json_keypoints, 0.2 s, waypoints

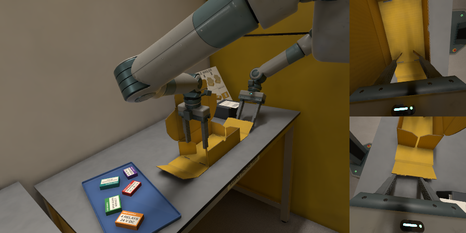R 564 -255 24, -7 57 -82, 99 11 0, 75. L 540 113 80, 2 -2 -100, -99 -11 -2, 80. Base. Camera -135 725 584, 74 -56 -38, -64 -76 -12
{"right": {"points": [572.0, -322.9, 122.3, 517.0, -260.1, 23.9, 611.1, -249.2, 23.9]}, "left": {"points": [538.4, 115.1, 200.4, 490.6, 107.1, 79.7, 590.4, 118.5, 81.2]}, "base": [0.0, 0.0, 0.000]}

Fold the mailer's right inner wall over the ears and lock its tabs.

{"right": {"points": [572.5, -289.8, 132.1, 512.2, -230.1, 31.9, 618.3, -217.8, 32.3]}, "left": {"points": [536.6, 120.7, 179.8, 485.3, 114.7, 60.0, 587.2, 126.6, 59.7]}, "base": [-0.2, 0.1, 0.000]}
